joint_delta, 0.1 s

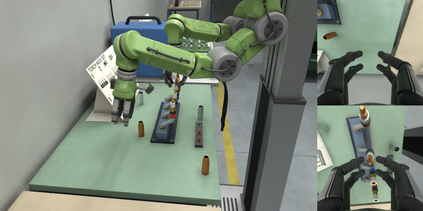R joints -32 -53 79 78 132 132 -10, 317 -51 186, 0 0 -100, -99 11 0, 26, tips 18 -21 147, 18 21 146, -18 20 147, -18 -21 147. L joints 17 -23 60 74 137 129 27, 470 305 199, 17 0 -99, 0 100 0, 34, tips 18 25 147, 18 -25 146, -18 -25 146, -18 25 146. Torso joints 847. Base. Camera 230 1089 652, 13 -88 -45, -99 -13 -3

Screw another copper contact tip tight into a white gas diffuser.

R491491500512495503341501i500501500m500500500r500500500 L500499502500498502499500t500500500i500500500m500501500r500499500 T499 B500500500
